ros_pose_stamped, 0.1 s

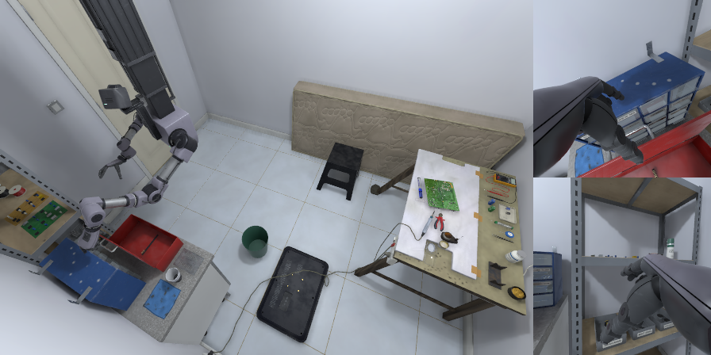R 459 -281 195, 67 47 -58, 74 -35 58, 96, tips 15 -12 123, 26 105 124, 5 106 125, -16 106 122, -40 102 103. L 708 272 359, 2 -24 -97, -97 -25 4, 67, tips 15 10 124, 25 -101 126, 5 -43 75, -11 -40 66, -27 -37 60. Base. Camera 420 1265 1419, -42 -44 -80, -65 75 -7
right_pose: {position: {x: 0.4587, y: -0.2812, z: 0.1949}, orientation: {x: 0.681, y: 0.569, z: 0.459, w: 0.040}}
right_gripper: {position: 0.0960}
right_thumb: {thumb_x: 0.0150, thumb_y: -0.0120, thumb_z: 0.1231}
right_index: {index_x: 0.0259, index_y: 0.1054, index_z: 0.1244}
right_middle: {middle_x: 0.0050, middle_y: 0.1062, middle_z: 0.1253}
right_ring: {ring_x: -0.0161, ring_y: 0.1062, ring_z: 0.1217}
right_little: {little_x: -0.0397, little_y: 0.1020, little_z: 0.1032}
left_pose: {position: {x: 0.7084, y: 0.2720, z: 0.3591}, orientation: {x: 0.786, y: -0.606, z: 0.083, w: 0.090}}
left_gripper: {position: 0.0668}
left_thumb: {thumb_x: 0.0152, thumb_y: 0.0095, thumb_z: 0.1238}
left_index: {index_x: 0.0255, index_y: -0.1012, index_z: 0.1258}
left_middle: {middle_x: 0.0050, middle_y: -0.0433, middle_z: 0.0747}
left_ring: {ring_x: -0.0113, ring_y: -0.0403, ring_z: 0.0660}
left_little: {little_x: -0.0270, little_y: -0.0373, little_z: 0.0599}
base: {forward: 0.0000, left: 0.0000, turn_left: 0.000}

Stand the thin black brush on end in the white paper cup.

right_pose: {position: {x: 0.4582, y: -0.2813, z: 0.1948}, orientation: {x: 0.681, y: 0.569, z: 0.459, w: 0.040}}
right_thumb: {thumb_x: 0.0150, thumb_y: -0.0119, thumb_z: 0.1231}
left_pose: {position: {x: 0.6864, y: 0.2652, z: 0.3570}, orientation: {x: 0.768, y: -0.630, z: 0.096, w: 0.056}}
left_gripper: {position: 0.0516}
left_thumb: {thumb_x: 0.0153, thumb_y: -0.0034, thumb_z: 0.1238}
left_index: {index_x: 0.0245, index_y: -0.0922, index_z: 0.1258}
left_middle: {middle_x: 0.0050, middle_y: -0.0432, middle_z: 0.0747}
left_ring: {ring_x: -0.0112, ring_y: -0.0404, ring_z: 0.0658}
left_little: {little_x: -0.0266, little_y: -0.0373, little_z: 0.0598}
